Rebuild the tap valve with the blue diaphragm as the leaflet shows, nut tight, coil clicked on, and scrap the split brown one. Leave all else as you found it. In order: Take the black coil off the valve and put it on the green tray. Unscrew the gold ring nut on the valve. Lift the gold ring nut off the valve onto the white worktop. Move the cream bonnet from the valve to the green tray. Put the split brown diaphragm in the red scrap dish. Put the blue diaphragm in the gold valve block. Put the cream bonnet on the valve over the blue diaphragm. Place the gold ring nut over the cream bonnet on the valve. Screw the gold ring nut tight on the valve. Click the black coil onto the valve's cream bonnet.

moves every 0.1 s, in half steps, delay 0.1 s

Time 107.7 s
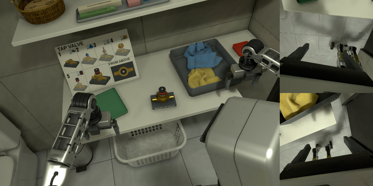C549 R591696413500600500600500507110e634652356 L442679350500600500600500507110e430634279

B516500508
B529500513
B540501518
B549501523
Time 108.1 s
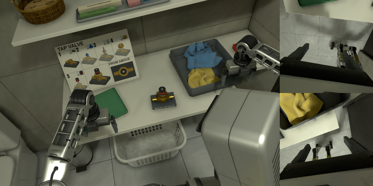C549 R587695422500600500600500510110e632652364 L439679355500600500600500510110e429634283

R497502502 L498502501 B556501527
B561502529
B564502531
B566502531
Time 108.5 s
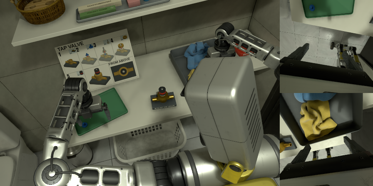C549 R571696449500600500598500518110e621652393 L429679370500600500598500518110e426634296

B565502531
B561502529
B555501526
B547501523
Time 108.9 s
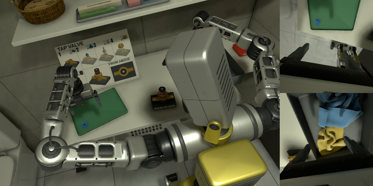C549 R551696477500600500596500527110e606652426 L417679386500600500596500527110e421634312

R502498499 B538501519
B528500514
B517500508
R503498498
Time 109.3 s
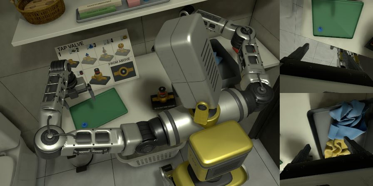C549 R539696492500600500595500532110e595652446 L410679394500600500595500532110e417634322

hold
hold
hold
L499500503
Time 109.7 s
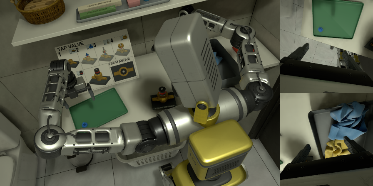C549 R539696492500600500595500532110e595652448 L410679394500600500595500532110e417634322

hold
hold
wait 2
L500502500
L501504497501496497500
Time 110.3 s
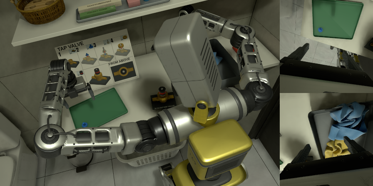C549 R539696492500600500595500532110e595652448 L410679394500600500595500532110e417633323

L501508494502494496500
L503510493504492495500
L505514492505490492500e496520486
L507518493505488490500e495524484
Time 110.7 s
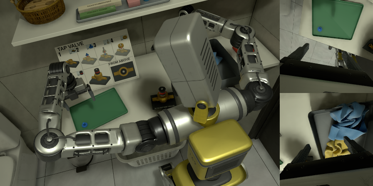C549 R539696492500600500595500532110e595652448 L410681393503600502593496537110e416636321

L510522494506486487500e492532484
L514526496506486487500
L522530501507486484500
L529532506506486482500
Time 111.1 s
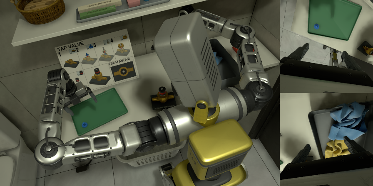C549 R539696492500600500595500532110e595652448 L413686392512599508588486545110e414643317

L537532510506488480500e491550496
L545532517505488478500e489558505
L552528524505490478500e486562516
L561526531504494479500e488562522
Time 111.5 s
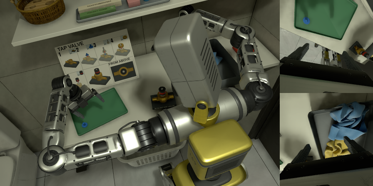C549 R539696492500600500595500532110e595653448 L422693395526596514580471553110e412654316

L573520535504498479500e487560532
L582516539504500479500e488556542
L589508542503504482500e490546553
L594500538501508486500e492536564
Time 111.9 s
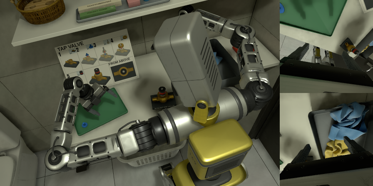C549 R539696492500600500595500532110e595652448 L441697403542589516573456552110e409670326

L597494536500510488500e494528567
L600490530499512491500e497518572
L601488523497514495500e501508582
L599486516496514500500e503496581
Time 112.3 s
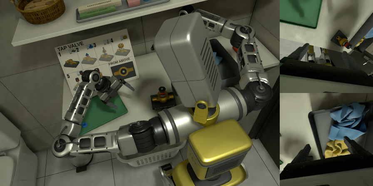C549 R539696492500600500595500532110e595653448 L462695410548587511575453546110e409674343

L596486507496516505500e507484580
L588486498496516509500e510474578
L579490491497514514500e516464575
L570494488499512517500e519456568
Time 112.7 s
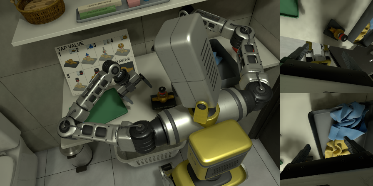C549 R539696492500600500595500532110e595653448 L479693410544590503582459540110e410671356

Re500496500 L561498484498512520500e521450560
L548502480498510520500e525452555
L538502481499506522500e528446549
L528506481499504522500e526444538
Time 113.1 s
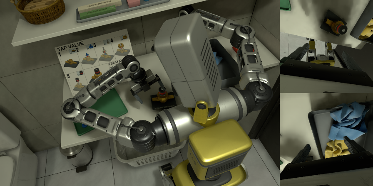C549 R539696492500600500595500532110e595652448 L493693406527596499591475533110e416658373

L521508480499504522500e527446533
L513508483499502522500e527452528
L508508486501502521500e525454522
L503508486502500518500e521460515
